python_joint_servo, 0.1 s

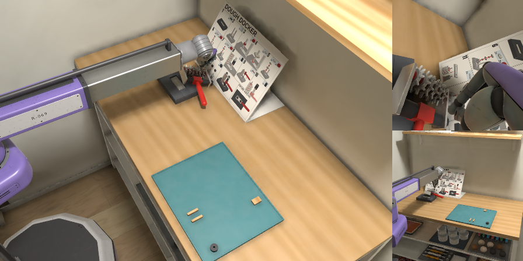R joints 15 89 301 31 -65 -61, 893 -124 108, 4 -3 -100, 79 62 1, 0, tips 9 49 116, 19 42 116, 5 35 79, -8 31 78, -18 32 71. Torso joints 708. Base. Camera 29 -940 1172, 45 44 -78, 70 -71 0
arm.servo_j([0.257, 1.546, 0.301, 0.536, -1.135, -1.064])
arm.gripper.move(0.000)
arm.move_thumb(0.009, 0.049, 0.116)
arm.move_index(0.019, 0.042, 0.116)
arm.move_middle(0.005, 0.035, 0.079)
arm.move_ring(-0.008, 0.031, 0.078)
arm.move_little(-0.018, 0.032, 0.071)
torso.move(0.708)
base.move(0.000, 0.000, 0.000)

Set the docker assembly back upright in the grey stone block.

arm.servo_j([0.249, 1.555, 0.292, 0.447, -1.112, -0.881])
arm.move_thumb(0.014, 0.036, 0.121)
arm.move_index(0.016, 0.059, 0.121)
arm.move_middle(0.006, 0.037, 0.085)
